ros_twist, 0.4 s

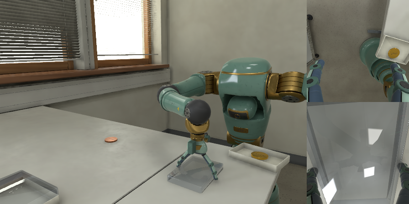R 501 0 10, 0 0 -100, 1 100 0, 83, tips 0 -57 92, 0 55 93. L 347 285 214, 0 0 -100, 0 -100 0, 83, tips 0 50 96, 0 -49 97. Camera 1035 255 331, -78 -59 -20, -60 80 -2

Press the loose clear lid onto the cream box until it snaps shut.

right_twist: {linear: {x: 0.000, y: 0.000, z: 0.027}, angular: {x: 0.00, y: 0.00, z: 0.00}}
right_gripper: {position: 0.083}
right_thumb: {thumb_x: 0.000, thumb_y: 0.030, thumb_z: 0.008}
right_index: {index_x: 0.000, index_y: -0.038, index_z: 0.008}
left_twist: {linear: {x: 0.000, y: 0.000, z: 0.000}, angular: {x: 0.00, y: 0.00, z: 0.00}}
left_gripper: {position: 0.083}
left_thumb: {thumb_x: 0.000, thumb_y: 0.000, thumb_z: 0.000}
left_index: {index_x: 0.000, index_y: 0.000, index_z: 0.000}
